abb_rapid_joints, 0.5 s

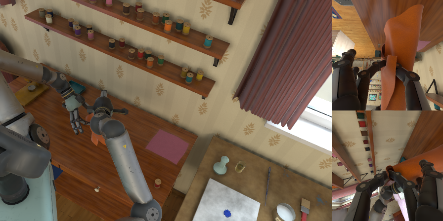R joints 85 -16 -59 97 -58 -32 -76, 362 397 1207, 20 90 -37, -9 -36 -93, 0, tips 0 -6 145, 23 78 145, 0 6 149, -23 78 145. L joints 28 145 -75 131 7 45 -21, 301 444 1019, 49 -54 -69, 75 66 1, 0, tips 0 9 146, 23 -78 145, 0 -9 148, -23 -77 145. Torso joints 678. Camera 225 -409 2016, 33 61 -72, 93 -33 15
T_ROB_R: MoveAbsJ [85.0,-15.6,-59.5,97.4,-57.7,-32.2,-76.2], vmax, fine, tool0;
T_ROB_R: g_MoveTo 0.0;
T_ROB_R: Set_thumb [0.0,-6.1,144.9];
T_ROB_R: Set_index [23.0,78.2,145.1];
T_ROB_R: Set_middle [0.0,5.7,148.7];
T_ROB_R: Set_ring [-23.0,77.5,144.7];
T_ROB_L: MoveAbsJ [28.3,145.0,-74.5,131.0,7.2,44.9,-21.2], vmax, fine, tool0;
T_ROB_L: g_MoveTo 0.1;
T_ROB_L: Set_thumb [0.0,8.9,146.4];
T_ROB_L: Set_index [23.0,-77.9,145.3];
T_ROB_L: Set_middle [0.0,-8.8,148.1];
T_ROB_L: Set_ring [-23.0,-77.1,144.8];
Set_torso [677.8];

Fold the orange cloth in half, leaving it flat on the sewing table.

T_ROB_R: MoveAbsJ [90.6,-15.5,-58.8,93.1,-62.3,-19.9,-53.4], vmax, fine, tool0;
T_ROB_R: Set_thumb [0.0,5.6,139.6];
T_ROB_R: Set_index [23.0,78.4,145.1];
T_ROB_R: Set_middle [0.0,-15.6,137.6];
T_ROB_R: Set_ring [-23.0,77.6,144.7];
T_ROB_L: MoveAbsJ [27.5,147.0,-75.5,129.3,6.6,47.3,-22.9], vmax, fine, tool0;
T_ROB_L: g_MoveTo 0.0;
T_ROB_L: Set_thumb [0.0,-6.0,139.6];
T_ROB_L: Set_index [23.0,-78.0,144.5];
T_ROB_L: Set_middle [0.0,12.9,137.3];
T_ROB_L: Set_ring [-23.0,-78.0,144.4];
